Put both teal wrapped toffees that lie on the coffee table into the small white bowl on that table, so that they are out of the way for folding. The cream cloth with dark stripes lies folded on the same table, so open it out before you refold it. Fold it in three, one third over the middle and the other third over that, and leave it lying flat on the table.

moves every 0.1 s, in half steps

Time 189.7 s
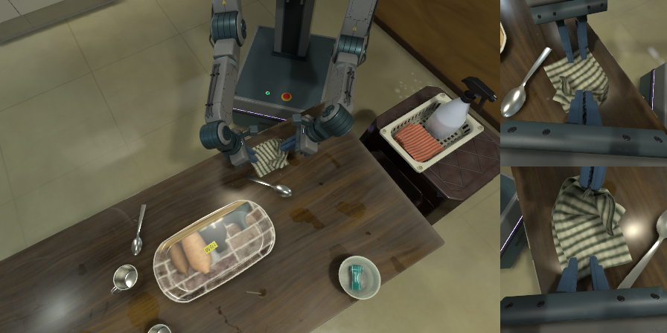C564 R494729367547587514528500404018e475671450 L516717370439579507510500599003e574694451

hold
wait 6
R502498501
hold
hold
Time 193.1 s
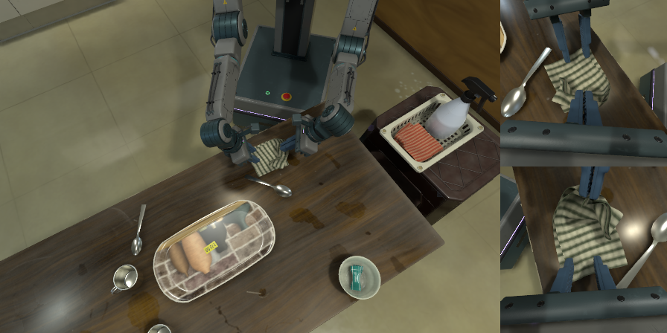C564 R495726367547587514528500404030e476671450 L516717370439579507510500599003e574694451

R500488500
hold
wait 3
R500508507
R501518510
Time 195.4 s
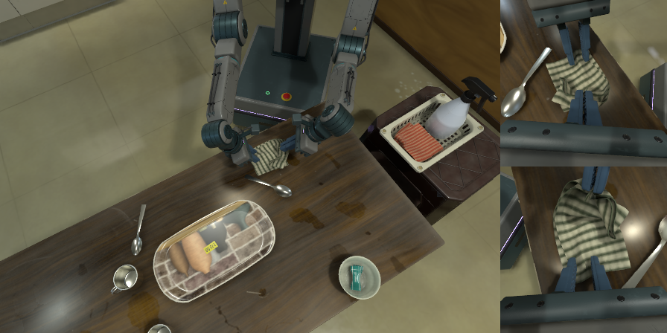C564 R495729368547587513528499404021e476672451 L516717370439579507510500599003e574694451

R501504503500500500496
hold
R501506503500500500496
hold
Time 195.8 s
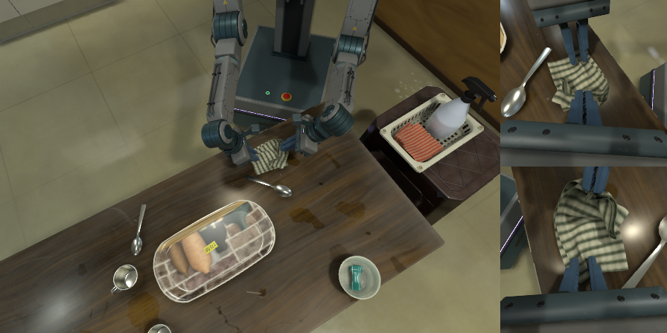C564 R495729368547587513528499404014e476672451 L516717370439579507510500599003e574694451

hold
R501504503
hold
hold
R501504503502500501495
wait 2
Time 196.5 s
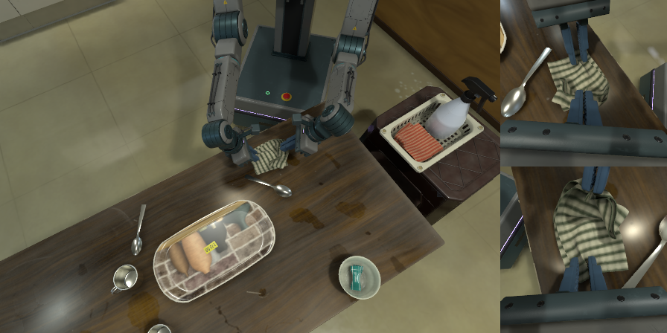C564 R495729368547587514528500404014e476671451 L516717370439579507510500599003e574694451

hold
R501502503
hold
R501502503500500500495
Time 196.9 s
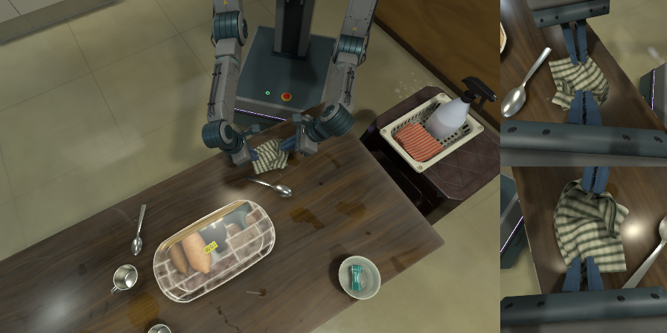C564 R495729368547587514528500404008e476671451 L516717370439579507510500599003e574694451

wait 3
R499500502
R499498502
R501496503
R501494503
R501490503
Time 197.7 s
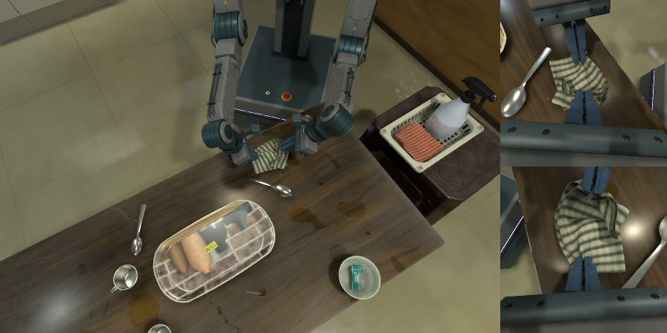C564 R495729368547587514528500404003e476672451 L516717370439579507510500599003e574694451

R499488502
R499490502
hold
hold
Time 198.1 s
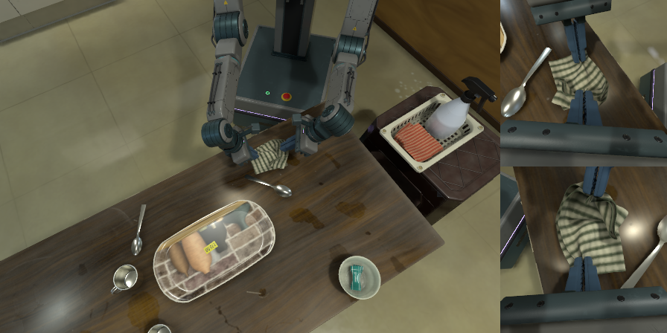C564 R495728368547587514528500404003e476672451 L516717370439579507510500599003e574694451

hold
L509498513500486496500
L518500523501472491500
L526500533500460488500
L527500536500456488500
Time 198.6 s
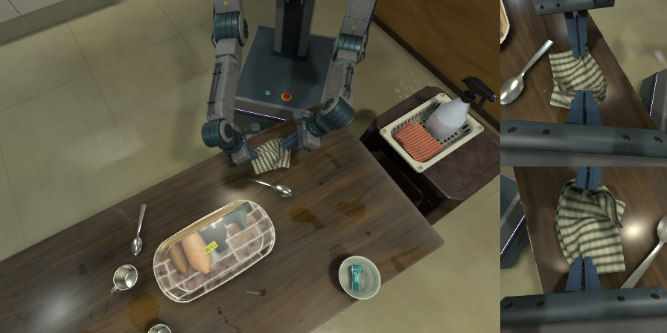C564 R495728368547587514528500404003e476672451 L519717372442581499497499600003e574697457

L528506539500454488500
L528512539502454489500
L526518540501454491500
L523522543502454494500
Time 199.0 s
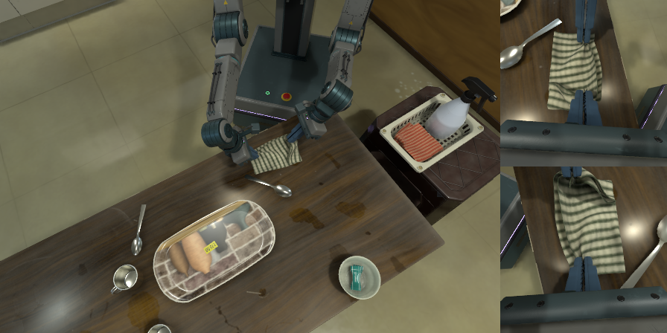C564 R495728368547587514528500404003e476672451 L523719379449585485471499596003e574701470

L520528543500452496500
L520532543502452497500
L519532541502456497500
L517530537502462497512
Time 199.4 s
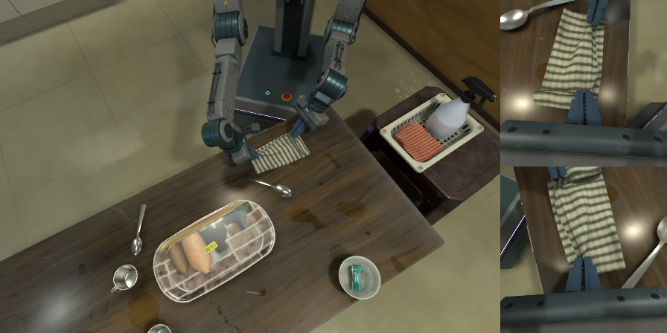C564 R495728369547587514528500404003e476672451 L527725386457586473446499584002e572703485

L512520526502476497500
L509510515
L504500505499496497500
L503500502
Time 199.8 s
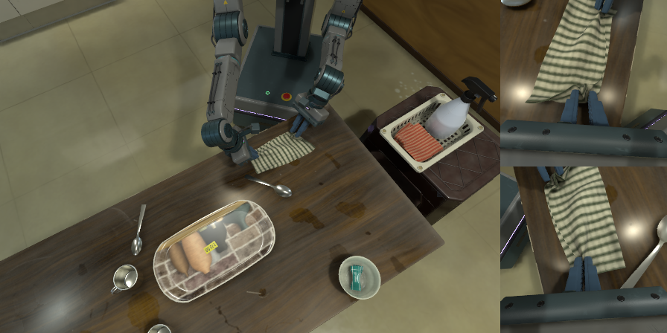C564 R495728368547587514528500404003e476672451 L528727389461587469437499578014e571703491

L514502509
L525504516500500500500
L535496522
L534484521500502500513
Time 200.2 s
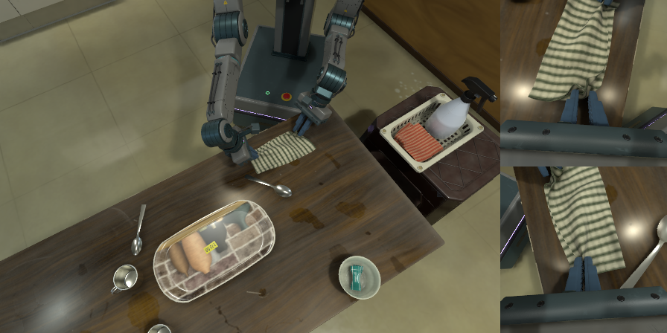C564 R495728368547587514528500404003e476672451 L532728391461587469437500578014e574704493

L515464510502506497500
L493450496505514492516
L476454485509518489500
L471468479509520489500
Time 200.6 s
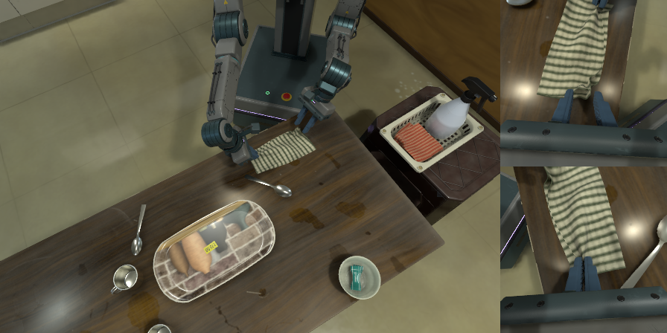C564 R495728368547587514528500404003e476672451 L532722391463589473442500581030e573704488

L478484486507514493500
hold
hold
hold
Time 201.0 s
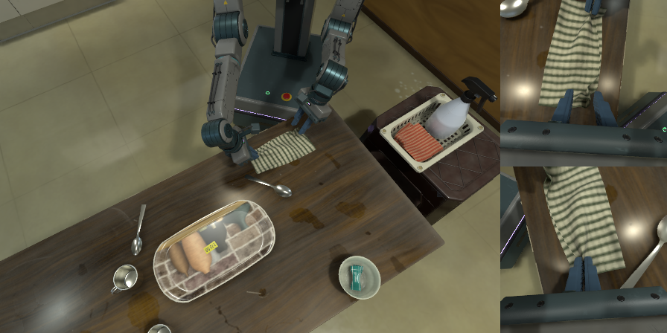C564 R495728368547587514528500404003e476672451 L530720389464591478447499585030e569703483

hold
L501498503500510500500
L502498504499522502497
L505496508499534502500
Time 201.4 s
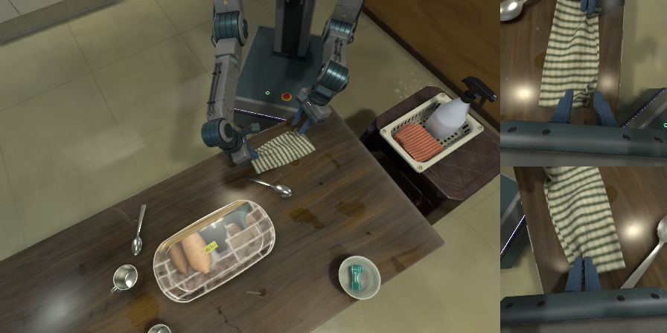C564 R495728368547587514528500404003e476672451 L530720389462591481453499588030e570703482

L506496509498540503500
L506496509498544503500
L506496509501546503500
L505496508501546503500
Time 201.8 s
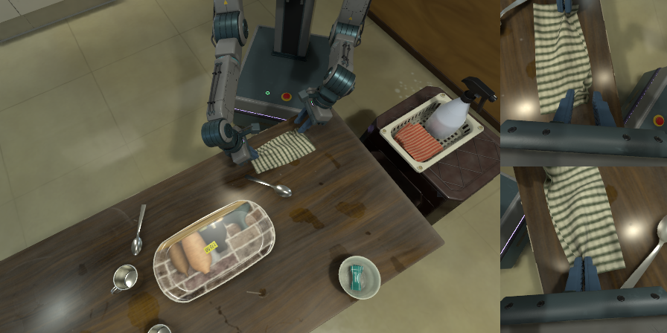C564 R495728368547587514528500404003e476672451 L531720391457590491477499597027e576703478

L504496509501544503496
L505496510500544504500
L505496510498544503500
L506494509498544503500
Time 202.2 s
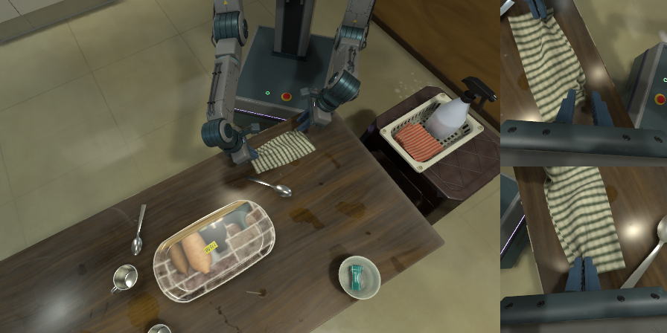C564 R495728368547587514528500404003e476672451 L532719392454589502503500600023e580702473

L505496508499542502500
L505496508501534503500
L503496507501526503500
hold
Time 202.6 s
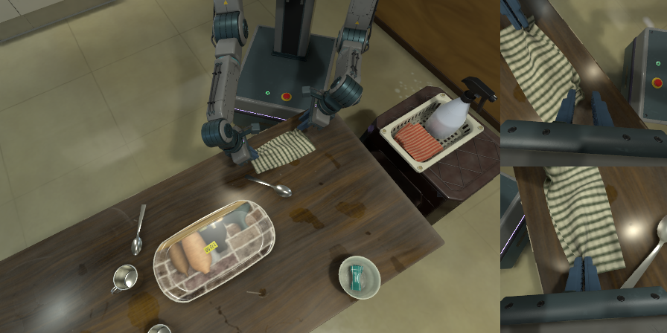C564 R495728368547587514528500404003e476672451 L532719393454588511523500597023e581701469

hold
hold
hold
L519510503498500499493
L535522505
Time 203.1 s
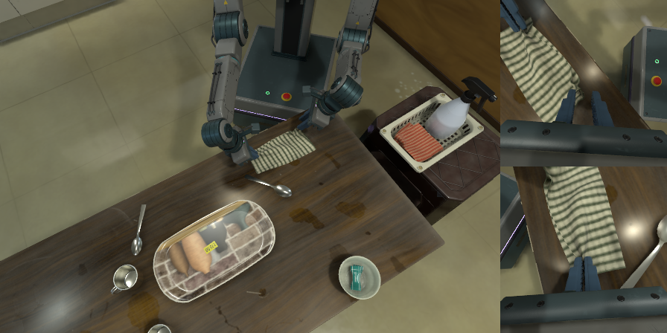C564 R495728368547587514528500404003e476672451 L533719393454588511524500597023e582701469

L531534508
L509538508500500500500
L489540507
L481538507
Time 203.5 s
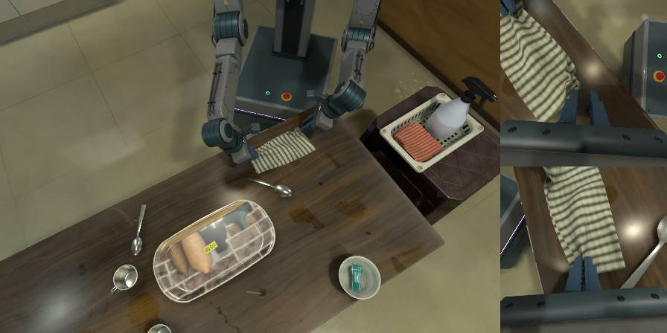C564 R495728368547587514528500404003e476672451 L536726394454588511524500597016e585702472

L485526505
hold
hold
hold
hold
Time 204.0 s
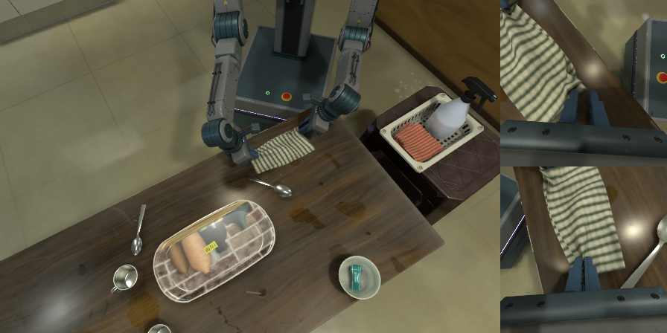C564 R495728368547587514528500404003e476672451 L534729395454588511524500597016e583702473

hold
L499498502500500500484
hold
hold
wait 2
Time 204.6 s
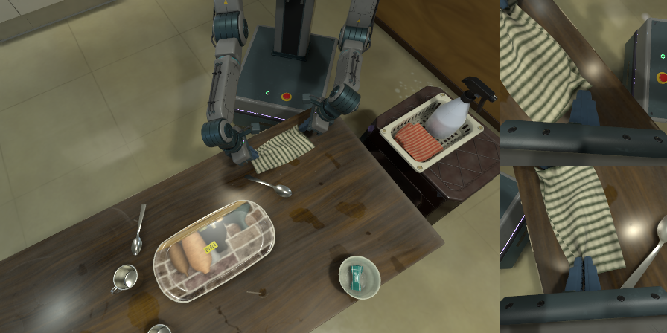C564 R495728368547587514528500404003e476672451 L534730395454588511524500597000e583702473

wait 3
L505494503
L510492506
L514490509
L514490511
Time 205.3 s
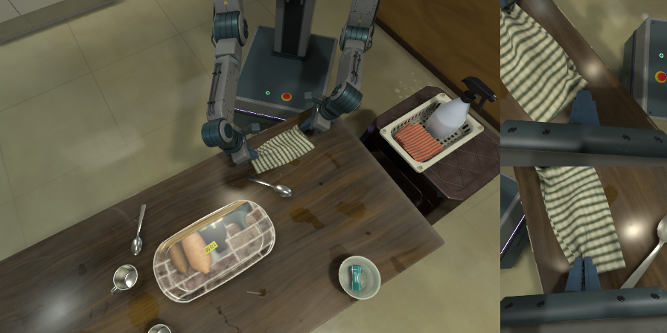C564 R495728368547587514528500404003e476672451 L536729396454588511524500597000e585702474

hold
hold
hold
hold
L498490499499484497514
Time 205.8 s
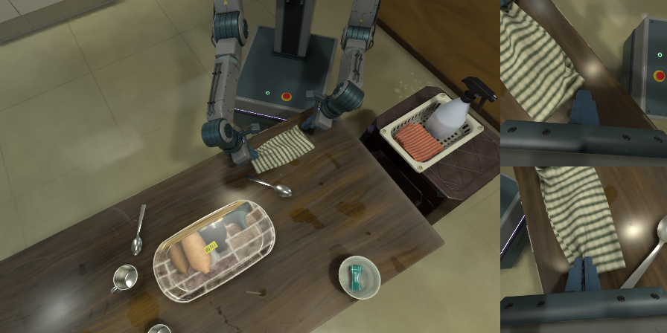C564 R495728368547587514528500404003e476672451 L537728396454588511524500597000e586703474

L498482499499468497528
L496476500500456496500
L496474500500454496540
L496476500500454496500
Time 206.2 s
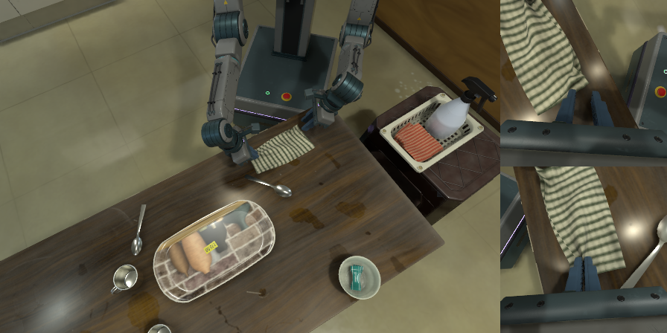C564 R495728368547587514528500404003e476672451 L536725396455589500500499600034e585703478

L497478498499460497500
L498484499498472499500
hold
hold
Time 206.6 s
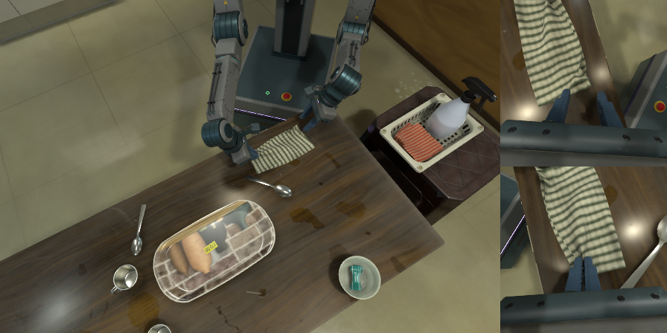C564 R495728368547587514528500404003e476672451 L536723396457590493484500599040e583704481

hold
L499498502
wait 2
L499506497497494512468
L499514494497490524460
L495522492496490526500
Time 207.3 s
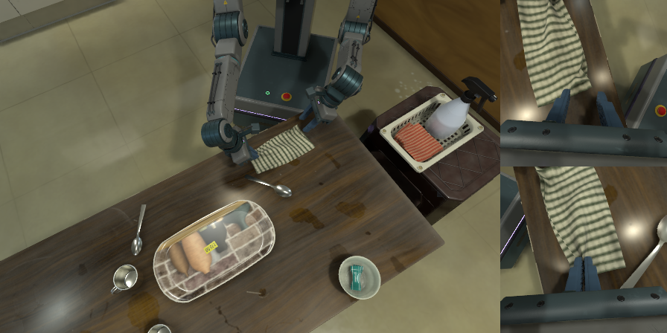C564 R495728368547587514528500404003e476672451 L536724395452587491482500598040e586704483

L488524493
L480524494497496508500
L477522495
L482514498499500502500
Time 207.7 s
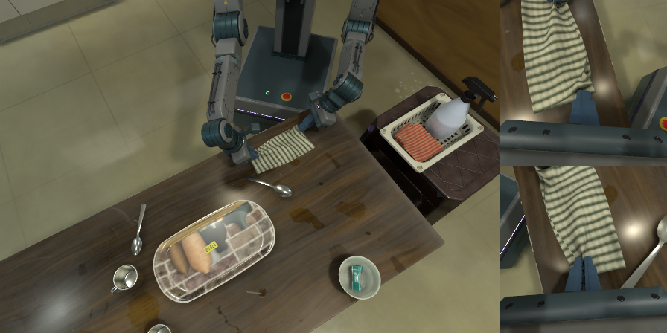C564 R495728368547587514528500404003e476672451 L534728394446583488479500598000e588704485

hold
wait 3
L497500501
L497502501
L496504500
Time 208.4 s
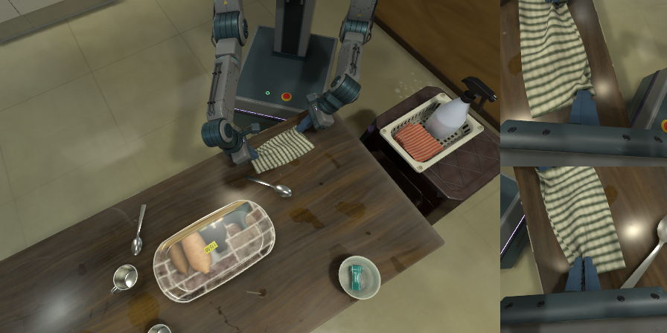C564 R495728368547587514528500404003e476672451 L532729394445583488479500598000e586704485

hold
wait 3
L496498500
L491492499
L488496497
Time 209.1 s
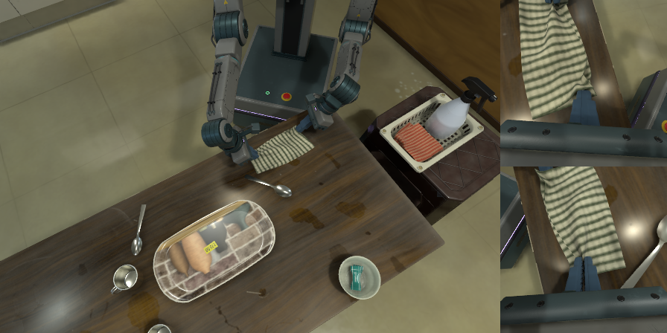C564 R495728368547587514528500404003e476672451 L531729393445583488479500598000e585704485

L488502497
L491504499500498500500
hold
hold
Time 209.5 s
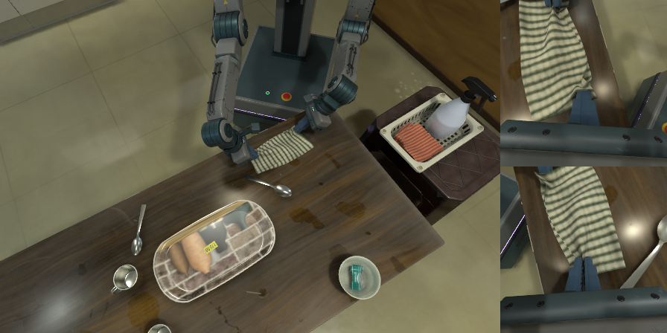C564 R495728368547587514528500404003e476672451 L529729393445583488478500598000e584704484

hold
hold
L499504502
L499506502
L497506501
hold
L497508501
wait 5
R497496501500500500508
R494494498
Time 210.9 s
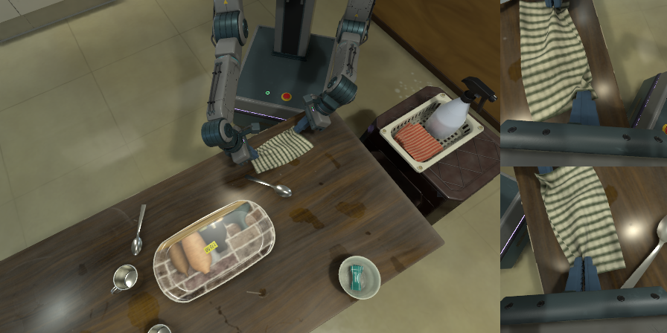C564 R495728369547587514528500404003e476672451 L529729393445583488478500598000e583704484

R489494498
R488492497
R488492497500502500508
R489492495
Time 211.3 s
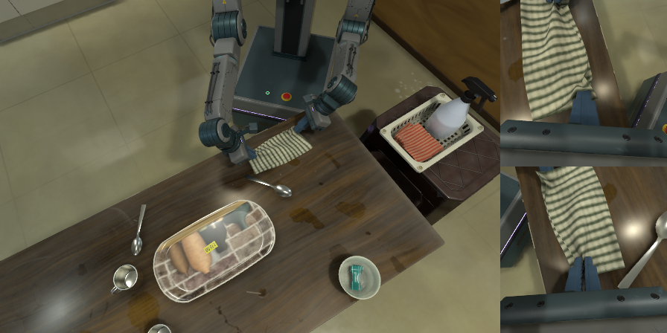C564 R493727368547587514528500404003e475671450 L529729393445583488478500598000e583704484

R488492497
R486492496
R486492496
R486492496
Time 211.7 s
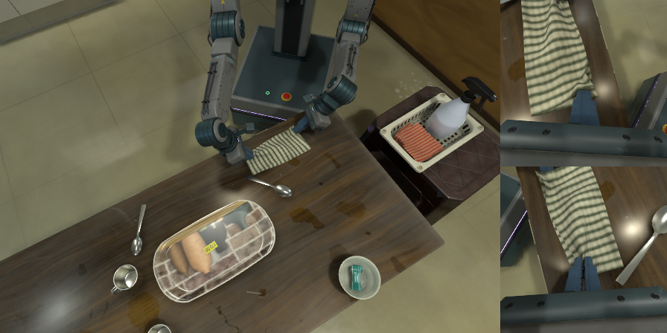C564 R491726367547587513528500404003e474671450 L529729393445583488478500598000e583704484

R488494497
R488494497
R486492496 L498510503
R486492496
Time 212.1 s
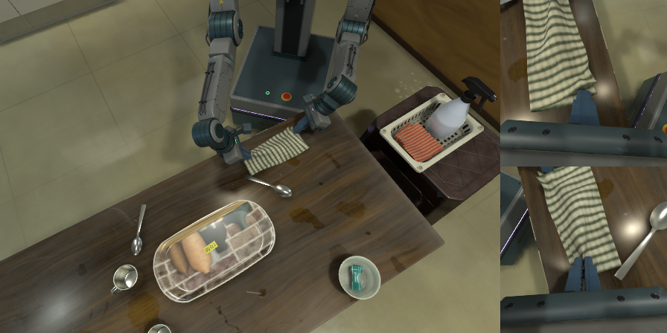C564 R489725367547587513528500404003e472670449 L529729393445583487478500598000e583704484

hold
L501510503
hold
L501510503
hold
R497496498499500502509 L501512503
R496496500
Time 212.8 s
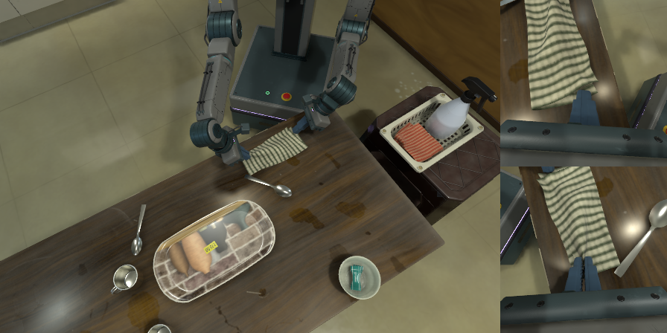C564 R488724366547587514528500404003e472669449 L529729392445582487478501598000e583704484

R494494498
R491492499
R490492501
R490490501
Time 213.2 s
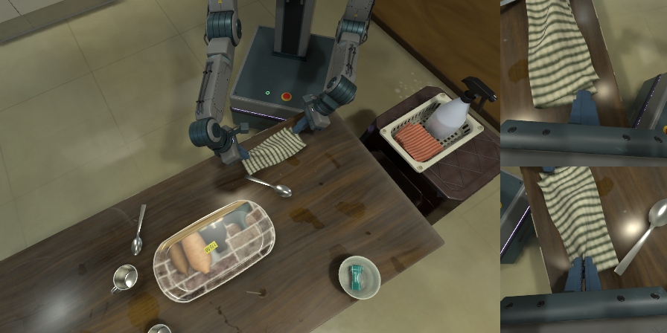C564 R487724366547587513528500404004e471669449 L529729392445582487478501598000e583704484

R490492501
R488492500
R488492500
R490492501
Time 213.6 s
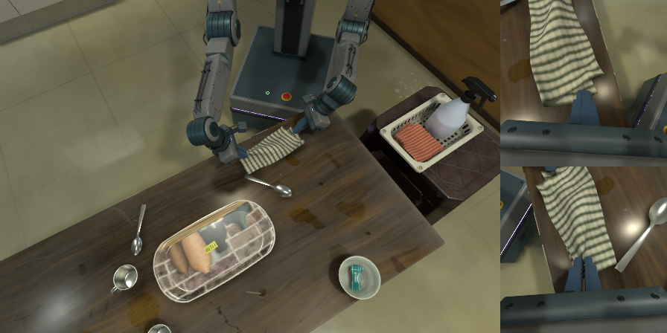C564 R486723367547587514528500404004e471670449 L529729392445582487478501598000e583704484

hold
hold
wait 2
R498496499
R495494497
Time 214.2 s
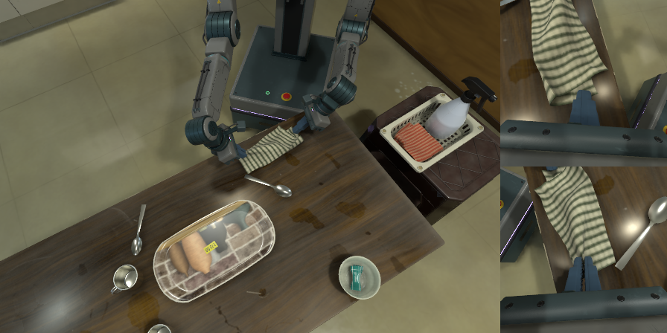C564 R485722367547587513528500404003e470670449 L529729392445582487478501598000e583704484

R492494495
R487492494
R487492494
R489492495
